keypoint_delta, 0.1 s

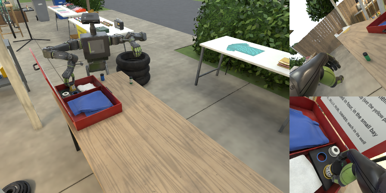R -636 801 1308, 0 100 -1, -40 -1 -92, 37, tips 15 19 124, 24 72 126, 6 71 125, -10 42 56, -22 42 51. L -84 685 1662, 17 94 -29, -49 34 80, 24, tips 15 -27 125, 21 -66 125, 4 -66 125, -12 -67 122, -28 -68 110. Base. Camera 890, 0 58 81, 100 0 0

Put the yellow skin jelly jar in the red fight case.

R500505500493500487505500513t502517496i499490498m500492498r500500500l501499501 L500500500503499497498502504t500500500i500500499m500500500r500500500l500500500 B500500500
